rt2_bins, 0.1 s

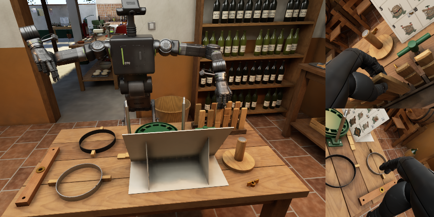R 409 -390 382, 0 0 -100, 77 64 0, 96, tips 15 -12 123, 23 106 124, 6 106 125, -10 40 66, -21 39 60. L 458 476 183, 0 0 -100, -100 -1 0, 6, tips 15 -38 124, 24 -59 125, 5 -58 125, -10 -40 58, -21 -40 53. Base. Camera 1398 84 664, -89 7 -45, 9 100 -2

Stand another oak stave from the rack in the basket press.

0 128 128 128 128 128 128 0 128 128 128 128 128 128 128 128 128 128 128 128 128 128 128 132 128 133 128 128 128 255 128 128 128 128 128 128 128 128 128 128 127 127 128 128 128 128 128 128
